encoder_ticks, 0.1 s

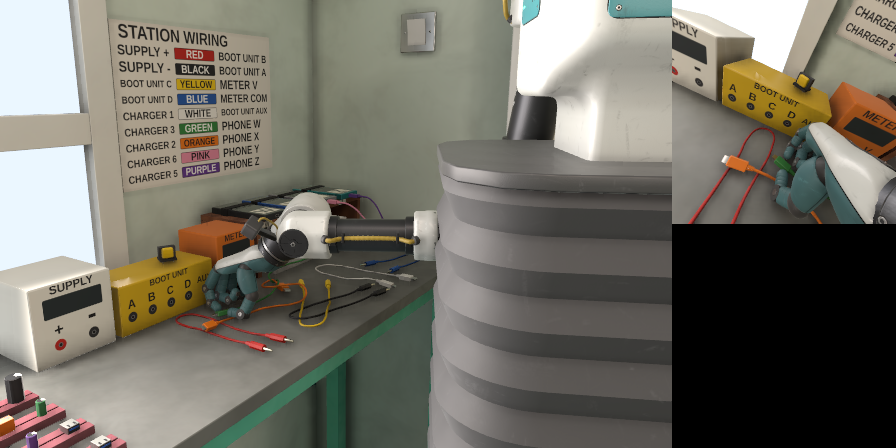R joints 0 3 88 -6 -44 35, 483 -259 -4, 22 20 -96, 89 -44 11, 8, tips 18 31 105, 18 64 108, 7 43 75, -10 40 66, -22 39 60. Torso joints 434. Base. Camera 169 580 361, 14 -96 -23, -99 -15 0
2051,2085,3054,1985,1553,2445,8,18,31,105,18,64,108,7,43,75,-10,40,66,-22,39,60,434,0,0,2048

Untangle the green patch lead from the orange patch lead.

2050,2085,3045,1983,1560,2446,2,17,35,106,18,59,108,7,43,75,-10,40,66,-22,39,60,433,0,0,2048
